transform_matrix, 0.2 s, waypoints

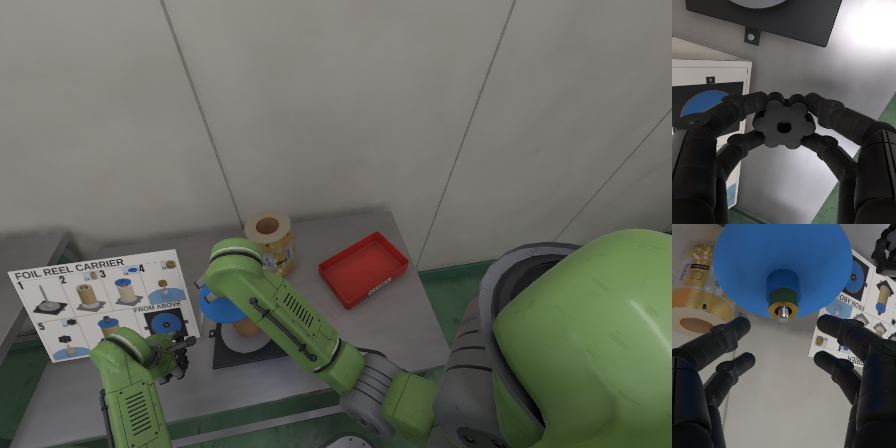R 541 11 333, 57 14 -81, -24 97 0, 55, tips 18 -35 146, 18 36 147, -18 36 147, -18 -36 147. L 523 207 121, 29 -6 -96, -95 11 -29, 27, tips 18 23 145, 18 -20 145, -18 -23 145, -18 21 145. Base. Camera 102 -37 922, 58 -32 -74, -48 -88 0
right matrix: -0.788 -0.239 0.567 0.541 -0.196 0.971 0.136 0.011 -0.583 -0.004 -0.812 0.333; gripper: 0.055; thumb: 0.018 -0.035 0.146; index: 0.018 0.036 0.147; middle: -0.018 0.036 0.147; ring: -0.018 -0.036 0.147
left matrix: -0.123 -0.949 0.289 0.523 -0.992 0.112 -0.056 0.207 0.021 -0.294 -0.956 0.121; gripper: 0.027; thumb: 0.018 0.023 0.145; index: 0.018 -0.020 0.145; middle: -0.018 -0.023 0.145; ring: -0.018 0.021 0.145
base: 0.000 0.000 0.000

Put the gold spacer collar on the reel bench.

right matrix: -0.788 -0.239 0.567 0.541 -0.196 0.971 0.138 0.011 -0.583 -0.003 -0.812 0.333
left matrix: -0.276 -0.956 0.100 0.533 -0.961 0.275 -0.026 0.224 -0.002 -0.104 -0.995 0.068; gripper: 0.013; thumb: 0.018 -0.004 0.133; index: 0.019 0.014 0.127; middle: -0.017 0.016 0.124; ring: -0.017 -0.015 0.126
